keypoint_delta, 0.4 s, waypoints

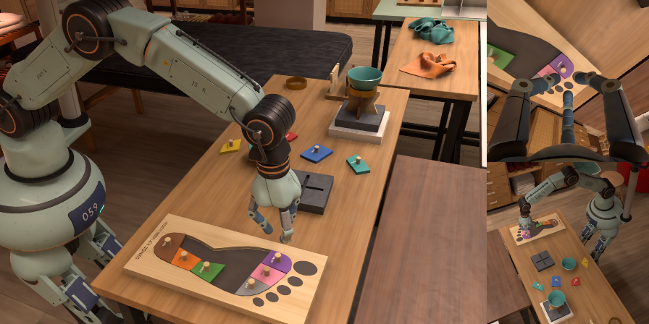R 32 611 618, 5 100 0, 97 -5 -23, 28, tips 0 -22 146, 19 11 146, -19 11 146. Base. Camera 1570, -4 58 81, 100 7 0

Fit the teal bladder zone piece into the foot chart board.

R502501502495500500504499498t500500500i501501500m499500500 B530546501
